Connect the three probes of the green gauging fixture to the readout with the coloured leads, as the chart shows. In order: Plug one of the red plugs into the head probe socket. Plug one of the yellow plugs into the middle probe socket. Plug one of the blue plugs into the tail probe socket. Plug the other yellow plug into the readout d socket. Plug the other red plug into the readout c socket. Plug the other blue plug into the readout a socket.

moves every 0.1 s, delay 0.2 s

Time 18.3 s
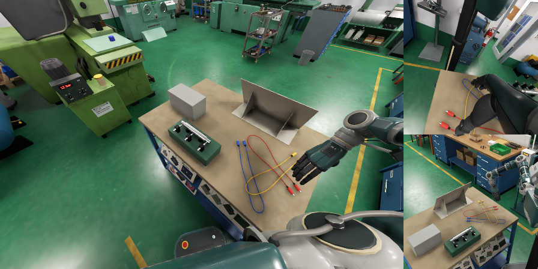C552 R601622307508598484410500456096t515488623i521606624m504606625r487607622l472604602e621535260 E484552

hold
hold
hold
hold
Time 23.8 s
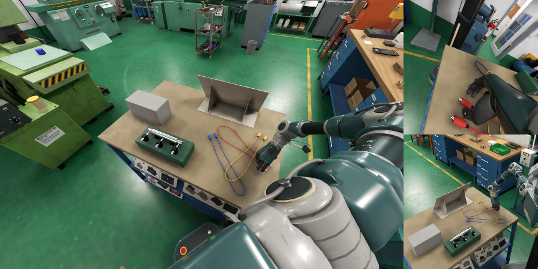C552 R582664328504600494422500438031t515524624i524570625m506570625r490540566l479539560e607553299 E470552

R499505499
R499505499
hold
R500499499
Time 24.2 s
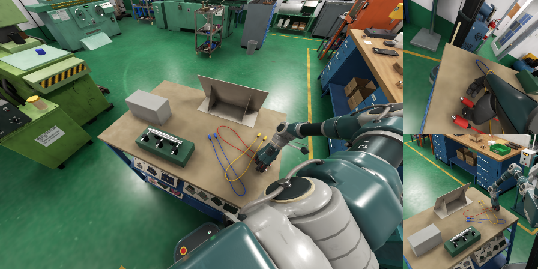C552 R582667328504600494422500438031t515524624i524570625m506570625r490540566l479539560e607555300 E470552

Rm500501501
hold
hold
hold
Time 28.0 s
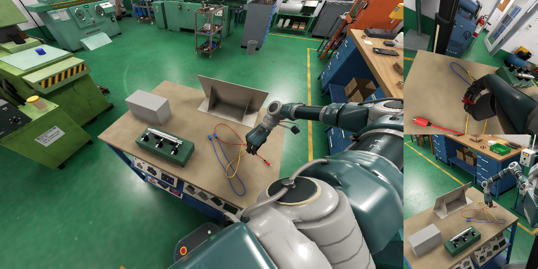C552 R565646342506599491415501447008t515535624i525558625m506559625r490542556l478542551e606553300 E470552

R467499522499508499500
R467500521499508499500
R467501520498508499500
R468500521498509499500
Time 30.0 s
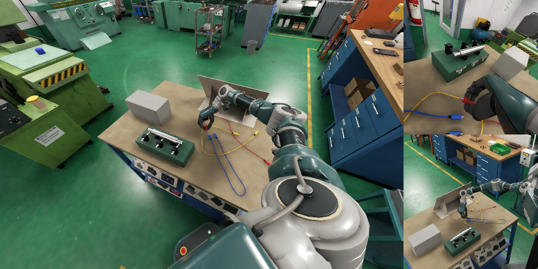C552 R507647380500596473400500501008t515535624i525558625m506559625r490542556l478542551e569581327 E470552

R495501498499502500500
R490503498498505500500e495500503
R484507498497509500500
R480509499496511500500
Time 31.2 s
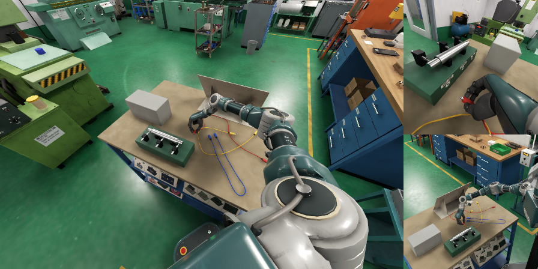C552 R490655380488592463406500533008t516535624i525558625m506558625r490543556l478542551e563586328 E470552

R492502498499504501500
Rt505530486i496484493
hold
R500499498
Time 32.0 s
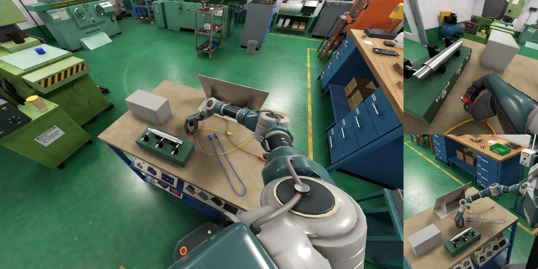C552 R483658380482590461410500543008t516535624i525558625m506558624r490543556l478542551e561588328 E470552

hold
hold
hold
hold
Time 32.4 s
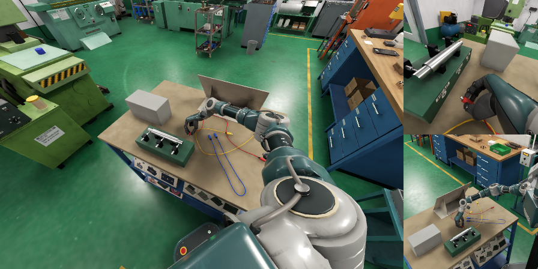C552 R484658380482590461410500543008t516535624i525558625m506558624r490543556l478542551e561588328 E470552

hold
hold
hold
hold
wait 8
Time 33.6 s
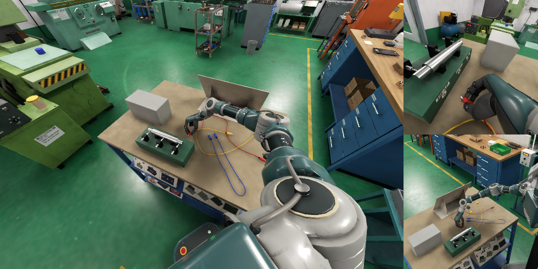C552 R484658380482590461410500543007t517535624i524558625m506557624r490543556l478542551e561588328 E470552

hold
Rt503530485i496483492m499488494
hold
hold
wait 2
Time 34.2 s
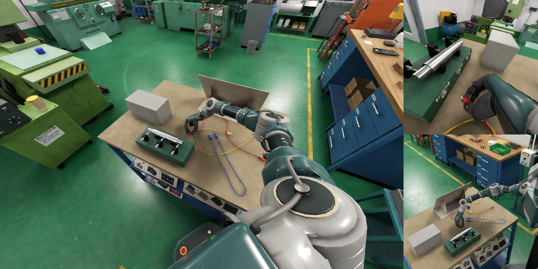C552 R484658380482590461410500543007t516535624i524558625m505557624r490543556l478542551e561588328 E470552

hold
R500499497502500499500
R500498496505500498500t502530486
R500498494508500497500
R500498492509500496500
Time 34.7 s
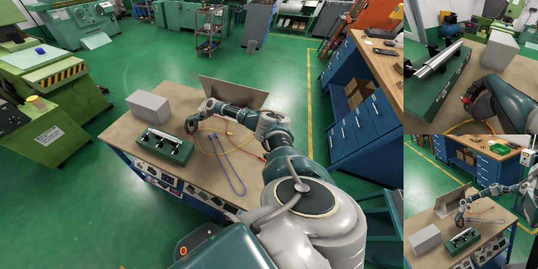C552 R484658379483591463410500543007t516535623i524558625m505557624r490543556l478542551e561588327 E470552

R499499490509500495500
R498499491510500495500
R497499490510500496500e509489500
R496498489510500496500
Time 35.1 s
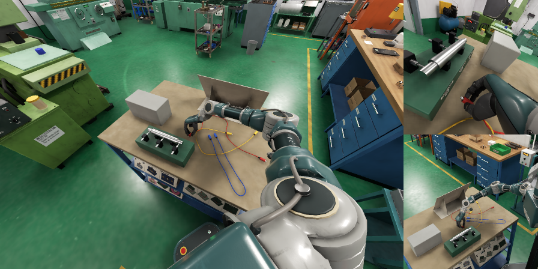C552 R484658377488596474410501543007t516535624i524557625m505557624r490543556l478542551e566586327 E470552

R494498488510500495500
R493500486510500495500
R494499488508500496500
R496500490506500498500
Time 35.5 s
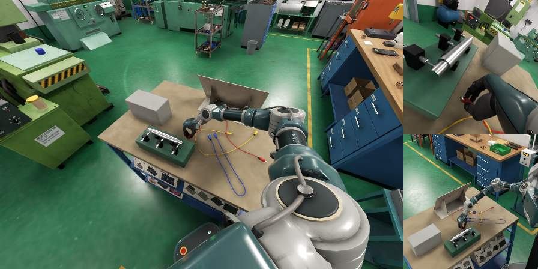C552 R482658374495599488410500543007t515536623i524557625m505557624r490543556l478542551e570582327 E470552

R498499494
hold
hold
R499499499500500499500t504518491i498491497m500492497
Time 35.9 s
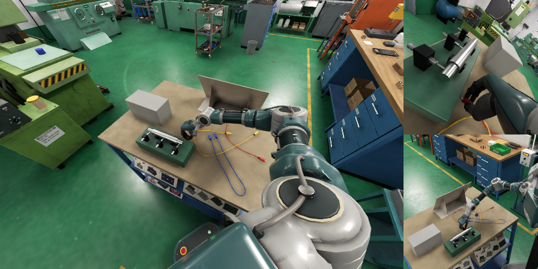C552 R481659371497600496410500543000t515542622i523553623m505555623r490543556l478542551e571580327 E470552

Rt504519490i498490496m500492496
R500499498500500500500t500493505i500502503m501502504r500497510l501497509
Rt500494504i500500502m501501503
Rt499496503i500498501m501500502
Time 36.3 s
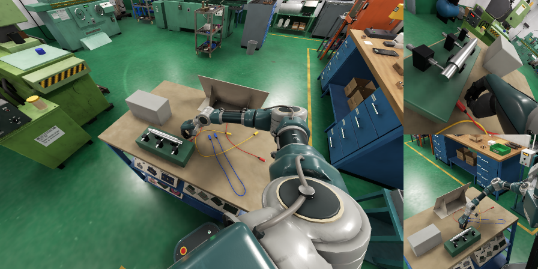C552 R481659371498600495410500543000t516547620i524552623m506551622r490543556l478542551e571580327 E470552

Rt500504499i499496499m500498499l500500501
Rt502518493i497491496m499492496r500501498l500501498
Rt502520492i497491496m499494496r500500498l500500498
Rt501509496i500502500m499493493r500500498
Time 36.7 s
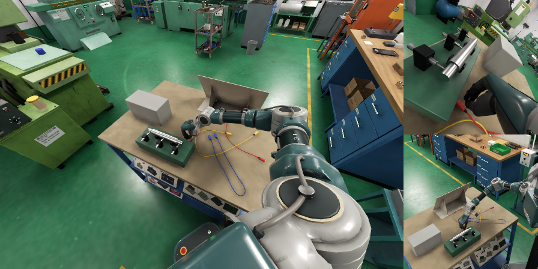C552 R481659371498600495410500543000t515543624i524552625m506552625r490540565l479539559e571580327 E470552

Rt500484504i500522504m499487479
Rt499466505i496543502m499487463r500500501
Rt497452502i494544499m500495460r500500502l500500501
Rt500464499i493531495m501503474l500500502
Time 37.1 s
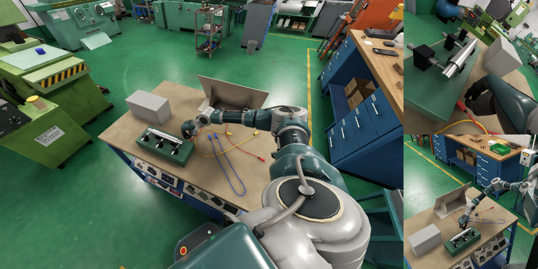C552 R481659371498600495410500543000t516539625i524565628m505542611r490540563l479539558e571580327 E470552

Rt501473496i495515496r500500502
Rt501485497m501501496
Rm500502497
hold
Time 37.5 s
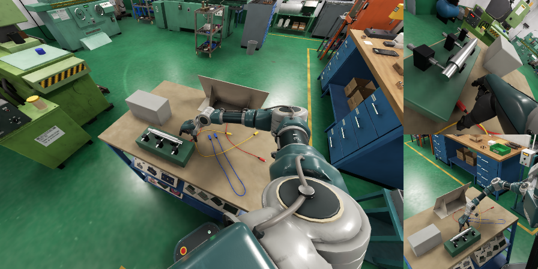C552 R481659371498600495410500543064t515494625i516604624m506542577r490540566l479539559e571580327 E470552

Rt500507501i500492502
R499500498500502500500t500513502i500486502
R500501498500503501500t500515499i500484497
R500501498499505501500t500513493i500488494
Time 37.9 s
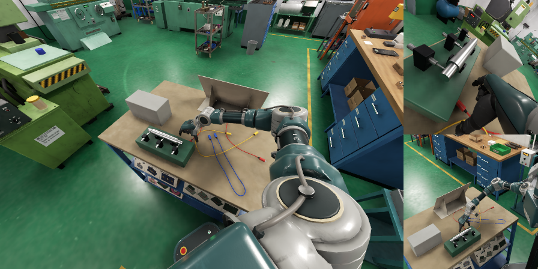C552 R481659371498600495410500543065t515492624i516601625m506544574r490540566l479539560e571580327 E470552

R501501499499507501500t500512487i500490486
R500502498499508500500t501511485i501489486
R501503498499508500500t501510488i501490489
R501502498499508501500t501512494i501490495
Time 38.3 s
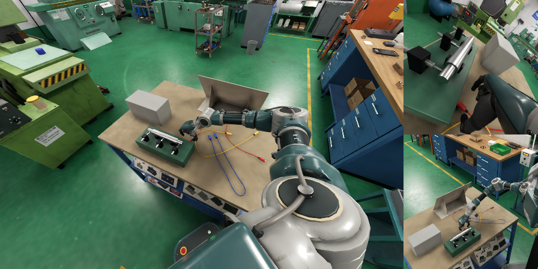C552 R481659371496600494414499551037t516511615i516582615m506544574r490540566l479539560e572581326 E470552

R501502498499507501500i501492499
R501502498499507501500t500504500
R501502499499508501500i500497500
R502502499499507501500
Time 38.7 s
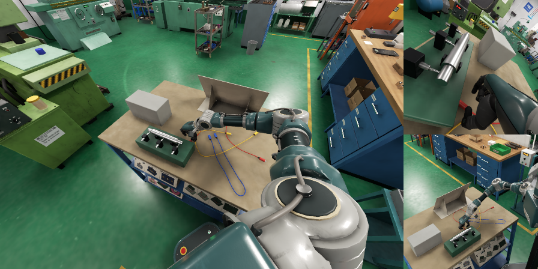C552 R482660371494600493420499560019t517523607i517570608m506544574r490540566l479539560e573582325 E470552

R501501498499505500500t500501500
Rt500500499i500498499
R499500498t501503499i501496499m500500498r500500498l500501499
Rt500501500i500499500m501500500r500501500l500501500
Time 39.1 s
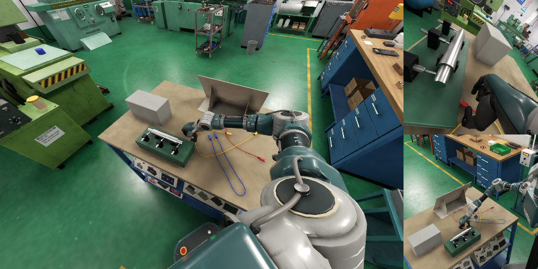C552 R482661371493599492425500566017t517524607i517568608m506544574r490540566l479539560e573583325 E470552

Rt500503499i500498499m500500499r500500499l500500499
Rt500501500i499502500m500500501r500500501l500500501
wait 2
R500500498i500501501
R500501498
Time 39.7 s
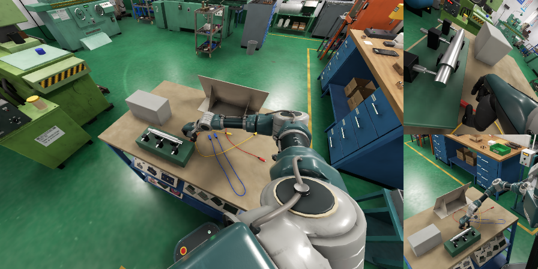C552 R482662371493599492425500566015t517526606i517568607m506543574r490540566l478539560e573583325 E470552

R500503498
R500504498501500500500
R499505498
R499506498
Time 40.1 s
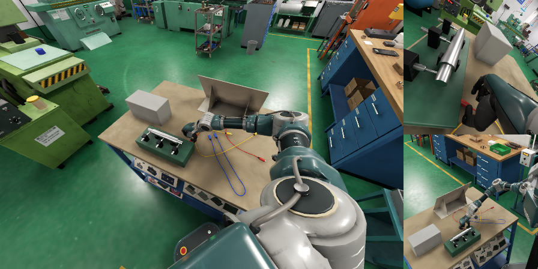C552 R482662371493599492425500566015t517526606i517568608m506543574r490540566l478539560e573584324 E470552

R499506499
R500506498
R500505498
R500505498
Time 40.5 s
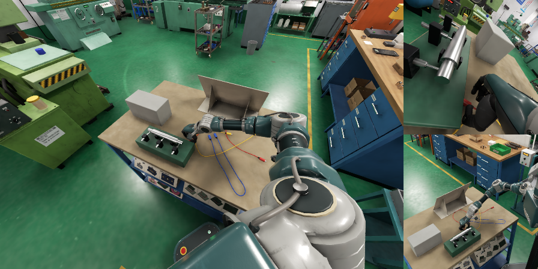C552 R482665371493599493425499566015t517526606i517568608m506543574r490540566l478539560e572585324 E470552

R500505498
R500505498
R499505499501500499500
R499506499
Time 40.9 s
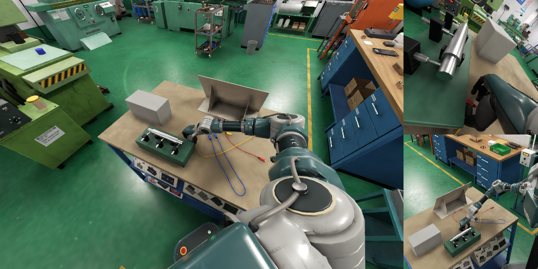C552 R482668371493599493425500566015t517526606i517568608m506543574r490540566l478539560e572586324 E470552

R499506498
R500505498
R500505498
R500505499
